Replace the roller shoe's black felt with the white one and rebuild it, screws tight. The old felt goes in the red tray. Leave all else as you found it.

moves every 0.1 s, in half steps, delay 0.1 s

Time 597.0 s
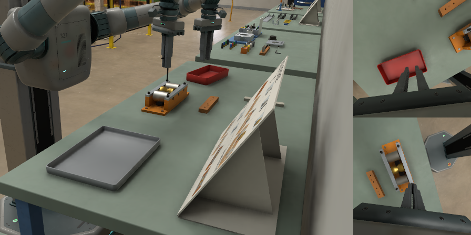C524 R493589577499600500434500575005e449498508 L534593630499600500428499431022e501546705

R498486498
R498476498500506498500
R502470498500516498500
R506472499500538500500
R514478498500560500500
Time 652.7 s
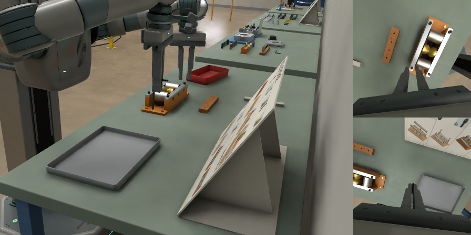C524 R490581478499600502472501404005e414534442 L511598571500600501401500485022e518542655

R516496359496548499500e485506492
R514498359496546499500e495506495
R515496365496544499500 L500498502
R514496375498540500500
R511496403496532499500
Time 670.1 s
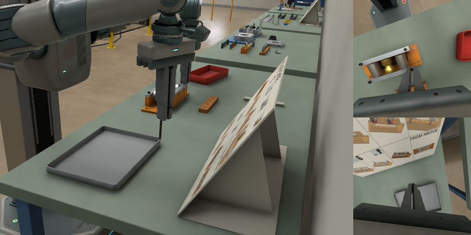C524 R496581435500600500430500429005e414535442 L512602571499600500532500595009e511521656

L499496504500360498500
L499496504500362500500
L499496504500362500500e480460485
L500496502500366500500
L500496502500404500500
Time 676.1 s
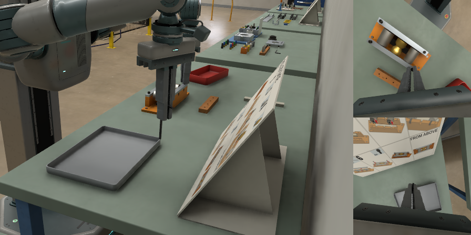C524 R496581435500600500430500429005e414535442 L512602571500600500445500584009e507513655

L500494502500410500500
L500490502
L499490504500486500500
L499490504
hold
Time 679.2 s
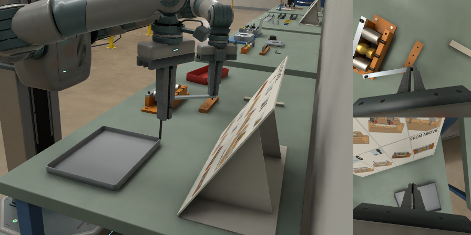C524 R496581435500600500430500429005e414535442 L536603544500600500597500525009e515534627

hold
hold
L497498504500500500513
hold
hold
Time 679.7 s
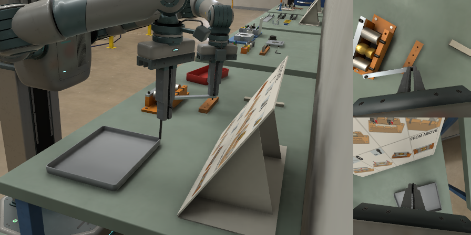C524 R496581435500600500430500429005e414535442 L536603544500600500597500525022e515534627

hold
hold
L500498502
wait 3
L497490504
L495482503500504500500
L489472502500518500500
L478468500500538500500
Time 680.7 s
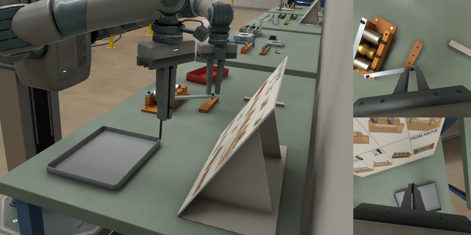C524 R496581435500600500430500429005e414535442 L536601545500600500598500522022e514533627

L462472498500566500500
L448480498500592500500e498494502
L439492498500608500500
L435496500500616500500
L433500499500618500500
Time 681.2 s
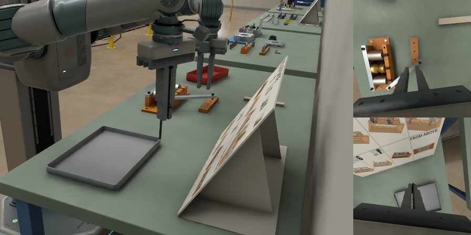C524 R496581435500600500430500429005e414535442 L525597543501600500589500454022e514532628

L434498498500620502500
L434498498500618502500
L434498498500618500500
L434498498500620500500e501512484
L434498498502620500500
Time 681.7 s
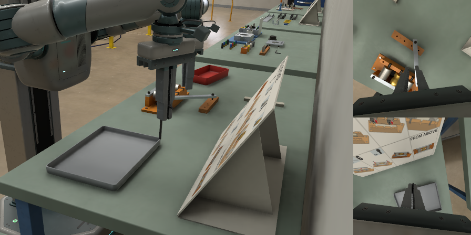C524 R496581435500600500430500429005e414535442 L510597542501600500516499401022e515535627

L434498498502620502500
L433500499502618502500
L433500499500618502500
L434498498500620500500e500518478
L434498498500620500500e497514471
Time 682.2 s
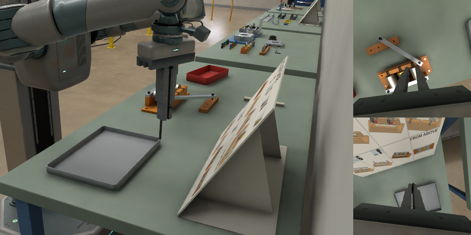C524 R496581435500600500430500429005e414535442 L495597541500600500430500429022e515539623

L434498498500618500500e497516471
L436500498500612500500e497520471
L443502499500604500500e497520471
L458502499500580500500
L469502501502554500500
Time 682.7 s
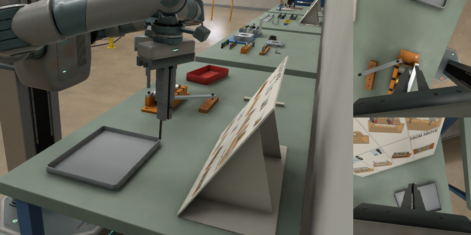C524 R496581435500600500430500429005e414535442 L483597540501600500400501500022e514541619

L483502503502528500500
L491502503
hold
hold
hold
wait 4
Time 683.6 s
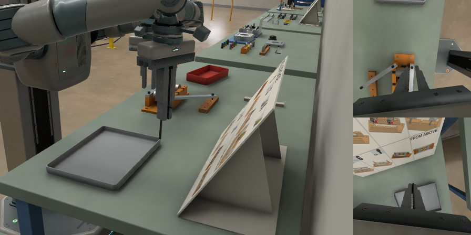C524 R496581435500600500430500429005e414535442 L480598540500600501402500517022e514543616

L500502502498504502500
L500508502498506502500
L500516502498508502500
L500518502498508500500
L500516502
L500512502
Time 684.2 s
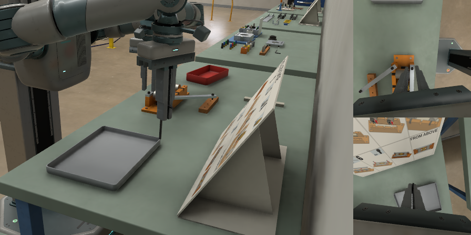C524 R496581435500600500430500429005e414535442 L480601540500600499403500522022e515546617

hold
hold
hold
L499498504500500500478
hold
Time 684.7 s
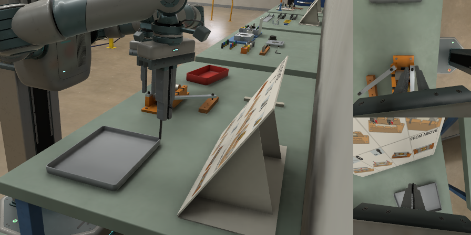C524 R496581435500600500430500429005e414535442 L480602540500600499403500523020e515546617

hold
hold
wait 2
L500498502500452500500
L500498502502404500500
L500498502502370500500e495472503
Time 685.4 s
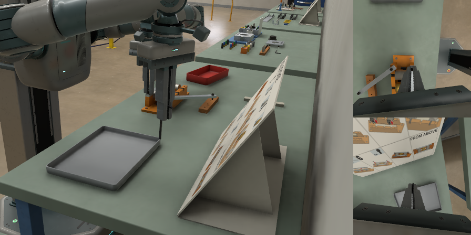C524 R496581435500600500430500429005e414535442 L480602540500600499400500507008e515545617

L500498502500362500500
L500498502500360500500
L499498504500362500500
L499498504500362502500e493468505
L500498502500362502500
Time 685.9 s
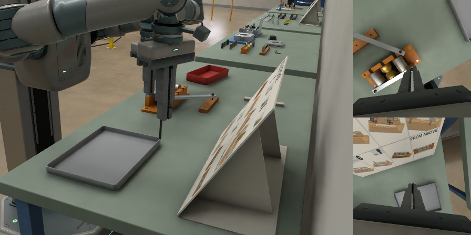C524 R496581435500600500430500429005e414535442 L480602540500600500437500422008e514540618

L500498502500360500500
L500498502500360500500
L500498502500360500500e489464502
L500498502500362500500
L500498502500362500500
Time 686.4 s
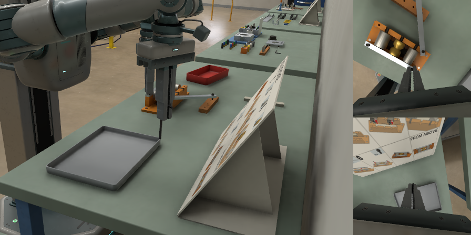C524 R496581435500600500430500429005e414535442 L480602540500600500550500413008e511530619

L500498502500362500500
L500498502500360500500e484460499
L500498502500360500500
L500498502500360500500
L500498502500362500500e478454499
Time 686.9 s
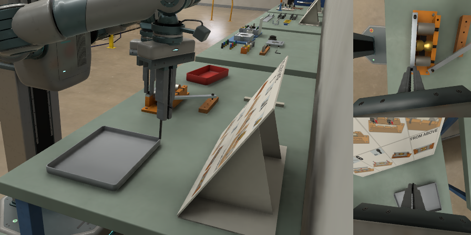C524 R496581435500600500430500429005e414535442 L480602540499600499600501505008e508521620

L500498502500362500500
L500498502500362500500
L500498502500360500500
L500498502500360500500e467450491
L500498502502362500500
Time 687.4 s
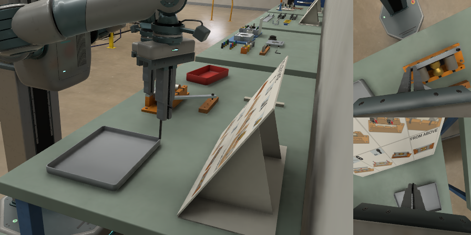C524 R496581435500600500430500429005e414535442 L480602540499600499542501591008e502509619

L500498502502362500500
L500498502502362500500
L500496502500368500500
L500496502500410500500
L500498502500464498510
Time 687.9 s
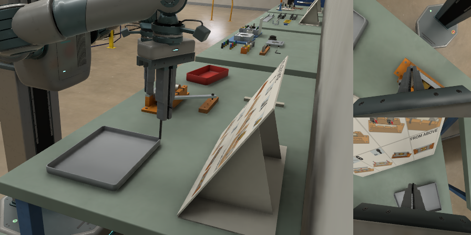C524 R496581435500600500430500429005e414535442 L480602540499600499442500581008e493498617

L500498502500536498508
L499498504500592498500e530536505
L499498504500626500500
L499498504500638500500
L500498502498638500500
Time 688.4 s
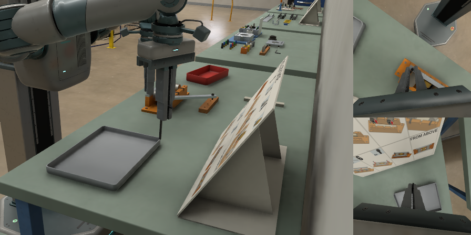C524 R496581435500600500430500429005e414535442 L480602540500600500485500599016e499505618

L500500502498638498500
L500500502498638498500e532552503
L498500502500640498500
L498498502500640500500
L497498504500640500500
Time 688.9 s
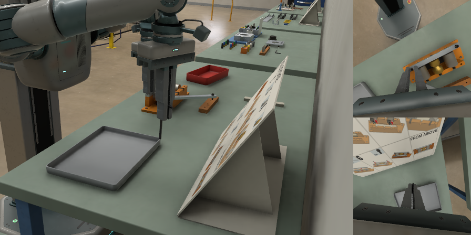C524 R496581435500600500430500429005e414535442 L480602540500600499574500567016e505515619

L499498504500638500500e522548500
L499500504498638500500
L500500502498638500500
L500500502500640500500
L498498502500640498500e513540494
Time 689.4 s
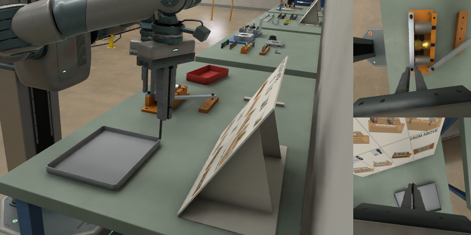C524 R496581435500600500430500429005e414535442 L480602540500600499594500465016e510526620

L498498502500640498500
L497498504498638498500
L499500504500638500500e511538496
L500500502500638500500
L500500502500640498500
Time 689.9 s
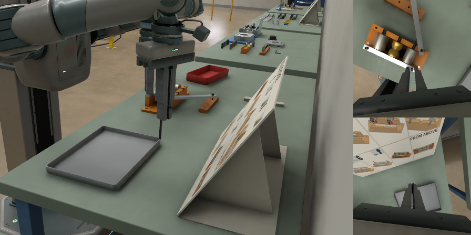C524 R496581435500600500430500429005e414535442 L480602540500600499512499401016e513534619

L498498502498640498500
L498498502500640498500e507532495
L499498504500638500500
L500498502500638500500
L500498502500638498500
